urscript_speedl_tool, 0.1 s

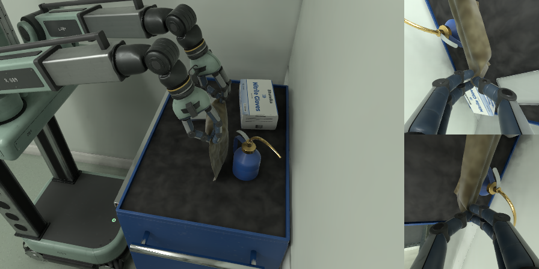R 22 554 568, 44 89 -9, 89 -42 18, 0, tips 0 -7 146, 12 4 148, -12 5 148. L 55 546 728, 44 89 -8, -76 42 49, 0, tips 0 9 146, 12 -4 147, -12 -2 147. Camera 733, 0 69 72, 100 0 0

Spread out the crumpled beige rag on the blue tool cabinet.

speedl(in_tool([0.069, -0.187, 0.122, 0.40, 0.13, -0.01]), a=5) # right
rq_move(255) # right
set_thumb([0.000, 0.000, 0.000]) # right
set_index([0.000, 0.000, 0.000]) # right
set_middle([0.000, 0.000, 0.000]) # right
speedl(in_tool([0.076, 0.184, 0.135, -0.41, 0.13, 0.00]), a=5) # left
rq_move(255) # left
set_thumb([0.000, 0.000, 0.000]) # left
set_index([0.000, 0.000, 0.000]) # left
set_middle([0.000, 0.000, 0.000]) # left
